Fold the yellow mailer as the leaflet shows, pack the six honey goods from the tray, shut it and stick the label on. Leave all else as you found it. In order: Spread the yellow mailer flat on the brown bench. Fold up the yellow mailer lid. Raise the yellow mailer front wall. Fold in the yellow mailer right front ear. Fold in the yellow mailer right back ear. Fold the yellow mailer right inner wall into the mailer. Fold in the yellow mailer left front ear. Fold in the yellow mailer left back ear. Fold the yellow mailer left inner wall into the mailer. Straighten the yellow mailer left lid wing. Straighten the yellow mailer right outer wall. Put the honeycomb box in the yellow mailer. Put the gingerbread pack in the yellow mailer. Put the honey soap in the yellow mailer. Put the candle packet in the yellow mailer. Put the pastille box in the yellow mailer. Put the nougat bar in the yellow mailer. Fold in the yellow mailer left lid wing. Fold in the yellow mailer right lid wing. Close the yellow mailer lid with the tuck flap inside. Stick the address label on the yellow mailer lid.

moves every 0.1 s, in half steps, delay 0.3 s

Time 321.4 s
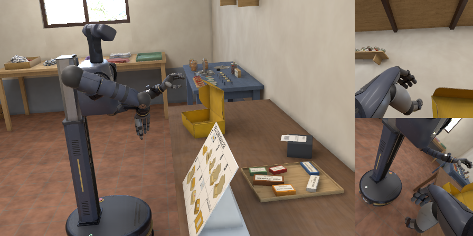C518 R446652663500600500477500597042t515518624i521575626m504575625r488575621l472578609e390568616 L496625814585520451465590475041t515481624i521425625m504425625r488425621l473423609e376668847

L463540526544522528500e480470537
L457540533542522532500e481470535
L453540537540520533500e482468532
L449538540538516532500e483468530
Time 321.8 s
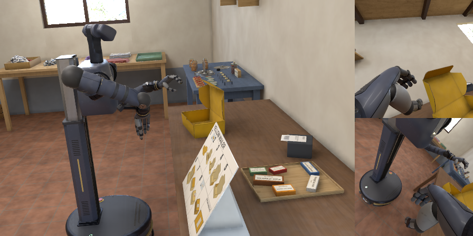C518 R446652663500600500477500597042t515518624i521575626m504575625r488575621l472578609e390568616 L489633818572548449449585508041t515481624i521425625m504425625r488425621l473423609e371662855

L447534545537514534500e486468529
L446530547534512534500e491470529
L445526549533510534500e491470527
L443520548531508533500e492470525
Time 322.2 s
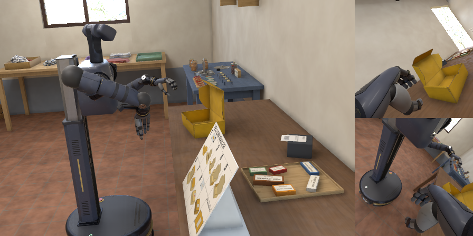C518 R446652663500600500477500597042t515518624i521575626m504575625r488575621l472578609e391568616 L478642828551576459433564537041t515481624i521425625m504425625r488425621l473423609e367656861

L443514548529506532500e493470523
L447508545526506528500e494474522
L450504543523504527500e497476521
L455502538521502526500e497478516
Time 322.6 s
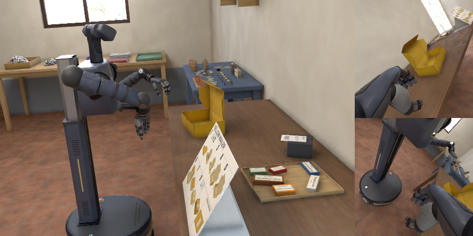C518 R446652663500600500477500597042t515518624i521575626m504575625r488575621l472578609e390568616 L465647839528593477423537553041t515481624i521425625m504425625r488425621l473423609e365650866

L459500534518502522500e497480514
L464498529515502519500e498482513
L468498525513500515500e498486513
L476496522510500512500e498486508
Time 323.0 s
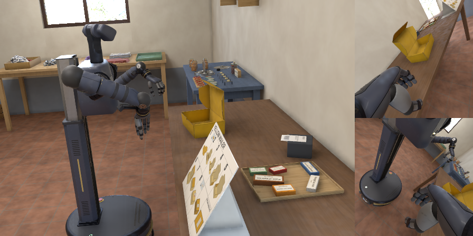C518 R446652663500600500477500597042t515518624i521575626m504575625r488575621l472578609e391568616 L454648848511599491420514559041t515481624i521425625m504425625r488425621l473423609e364645869

L481498515506500510500e501490507
L489498508505500507500e500492504
hold
L499498502
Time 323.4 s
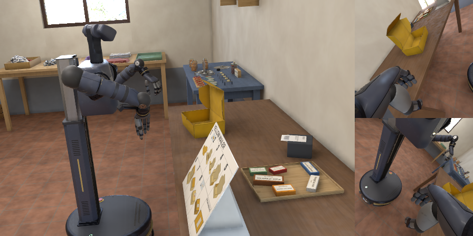C518 R446652663500600500477500597042t515518624i521575626m504575625r488575621l472578609e390568616 L448648853502600499420502559041t515481624i521425625m504425625r488425621l473423609e364643871

hold
hold
hold
hold
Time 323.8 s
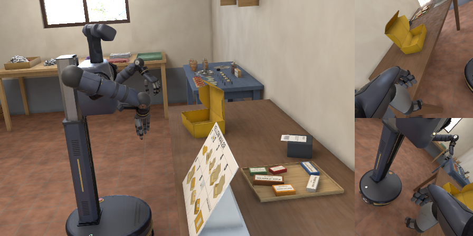C518 R446652663500600500477500597042t515518624i521575626m504575625r488575621l472578609e391568616 L447647854500600500419500559041t515481624i521425625m504425625r488425621l473423609e364642871

hold
L498498499
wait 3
B500500498
B499500494
B498500487
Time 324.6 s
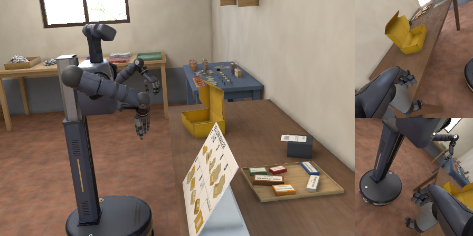C518 R446652663500600500477500597042t515518624i521575626m504575625r488575621l472578609e391568616 L447647853500600500420500559041t515481624i521425625m504425625r488425621l473423609e364642871

B497500479
R498500499 L501500498 B496500471
B495500465
B495500459
